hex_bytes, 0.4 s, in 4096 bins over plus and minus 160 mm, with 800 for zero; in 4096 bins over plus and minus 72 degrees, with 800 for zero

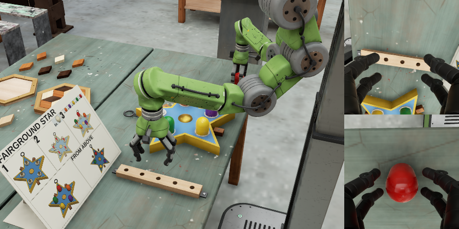R 321 904 1616, 0 100 0, -34 0 -94, 65, tips 19 -41 147, 18 41 146, -18 40 147, -18 -40 147. L -54 766 888, 0 100 0, -98 0 21, 69, tips 19 42 147, 18 -43 147, -18 -42 147, -18 43 146. Base. Camera 941, 0 57 82, 100 0 0

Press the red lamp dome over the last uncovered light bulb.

8008008008008008009988008418018007C58008007C480180083B801800800800800800800748800800800800800800800800800800800800800800800
